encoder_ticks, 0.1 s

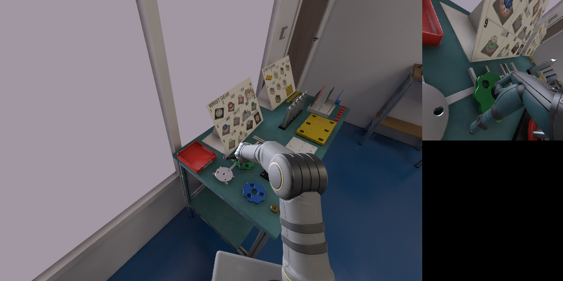R joints -13 42 7 93 -59 23 74, 583 130 815, -3 -4 -100, 99 -12 -2, 77, tips 13 -12 103, 17 35 54, 3 119 95. Torso joints 505. Base. Camera 21 176 1482, 72 15 -68, 20 -98 0
1901,2521,2122,3108,1375,2308,2885,77,13,-12,103,17,35,54,3,119,95,505,0,0,2048

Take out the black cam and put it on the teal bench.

1909,2509,2134,3109,1387,2319,2867,77,13,-13,103,17,35,54,3,118,95,505,0,0,2048
